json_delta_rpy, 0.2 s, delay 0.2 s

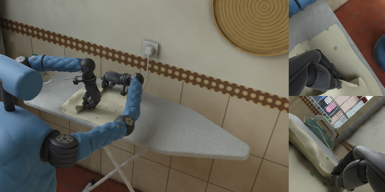R 726 -77 905, 18 51 -84, 0 85 52, 0, tips 16 40 124, 24 52 125, 6 50 124, -13 47 121. L 524 -83 905, -5 52 -86, -12 85 52, 0, tips 14 -43 124, 24 -49 124, 6 -54 126, -13 -48 121. Camera -645 -861 1930, 77 31 -56, 42 -91 7

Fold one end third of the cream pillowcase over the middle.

{"right": {"position": {"x": -0.1, "y": -5.9, "z": 1.4}, "thumb": {"thumb_x": -0.3, "thumb_y": -4.7, "thumb_z": 2.8}, "index": {"index_x": 0.4, "index_y": 3.9, "index_z": 2.2}, "middle": {"middle_x": 0.0, "middle_y": 1.8, "middle_z": 0.9}, "ring": {"ring_x": 0.0, "ring_y": 1.5, "ring_z": 0.0}}, "left": {"position": {"x": 0.8, "y": -4.5, "z": 1.5}, "rotation": {"roll": 0.0, "pitch": 0.0, "yaw": 2.8}, "thumb": {"thumb_x": -1.2, "thumb_y": 4.4, "thumb_z": 3.3}, "index": {"index_x": 0.0, "index_y": -3.1, "index_z": 1.4}, "middle": {"middle_x": 0.0, "middle_y": -1.6, "middle_z": 1.4}, "ring": {"ring_x": 0.0, "ring_y": -1.5, "ring_z": 0.2}}}
